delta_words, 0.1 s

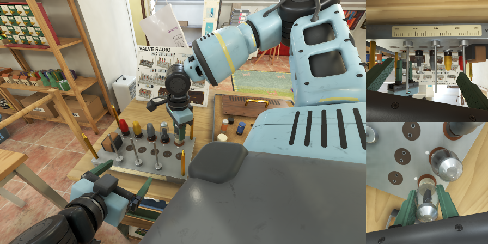R -14 392 404, 0 100 0, -43 0 90, 34. L -147 368 225, 21 45 87, -92 -20 33, 110. Base. Head -55 40. Camera 1323, 0 64 77, 100 0 0

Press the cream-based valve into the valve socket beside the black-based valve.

R down 5 tipaway 0 close 5 L right 0 B500500500 E500500
